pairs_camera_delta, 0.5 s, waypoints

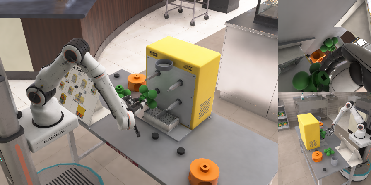R 15 53 1651, 64 -44 62, -68 4 73, 34, tips 18 40 176, 34 95 178, 9 97 178, -14 61 79, -31 59 72. Base. Camera 1135, -1 -83 -56

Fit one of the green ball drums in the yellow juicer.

position x=+27 y=-16 z=+23 rotation rx=+0.1 ry=+0.1 rz=+0.0 grip=-15 thumb thumb_x=+6 thumb_y=+38 thumb_z=-14 index index_x=-3 index_y=-22 index_z=-7 middle middle_x=+0 middle_y=-14 middle_z=-4 ring ring_x=+0 ring_y=+0 ring_z=+0 little little_x=+1 little_y=+0 little_z=+0 | base forward=+0 left=+0 turn_left=+0.0
